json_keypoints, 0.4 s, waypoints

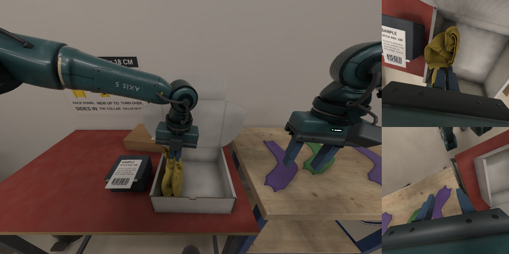R 332 -263 201, -1 0 -100, 18 98 0, 50. L 409 51 133, 2 15 -99, 0 -99 -15, 4. Base. Head 0 32. Camera 119 0 431, 85 0 -52, 0 -100 0
{"right": {"points": [333.0, -263.2, 320.7, 325.6, -297.9, 200.8, 338.4, -229.0, 200.6]}, "left": {"points": [407.0, 33.7, 251.3, 409.5, 39.1, 130.8, 409.5, 63.3, 134.4]}, "base": [0.0, 0.0, 0.000], "head": [0.001, 0.551]}

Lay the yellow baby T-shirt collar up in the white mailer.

{"right": {"points": [332.9, -263.3, 320.5, 325.5, -298.0, 200.6, 338.3, -229.1, 200.4]}, "left": {"points": [407.0, -32.1, 199.3, 409.6, -5.9, 81.8, 409.6, 13.2, 87.8]}, "head": [0.003, 0.553]}
